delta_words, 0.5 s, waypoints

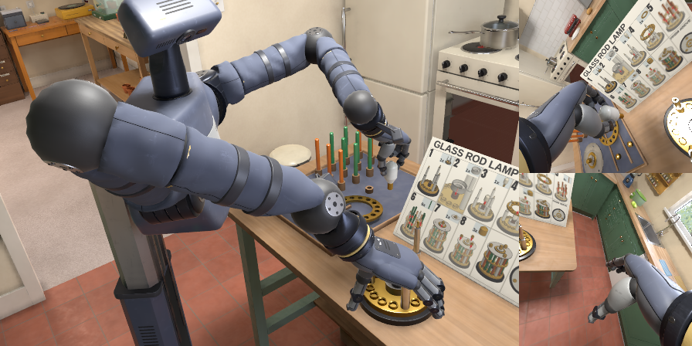R 142 552 541, 0 100 0, 100 0 -3, 96, tips 15 -12 123, 21 106 124, 4 106 125, -13 107 122, -28 104 102. L 260 610 1039, -7 99 12, -88 0 -48, 15, tips 15 -25 124, 15 -66 125, 6 -45 63, -10 -43 56, -22 -42 51. Base. Camera 892, -5 49 87, 99 11 0

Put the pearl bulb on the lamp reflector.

R right 0 L left 14 down 8 near 137 tipaway 0 close 15t501488497i501510497m500500500r500500500l500500500 B500500500
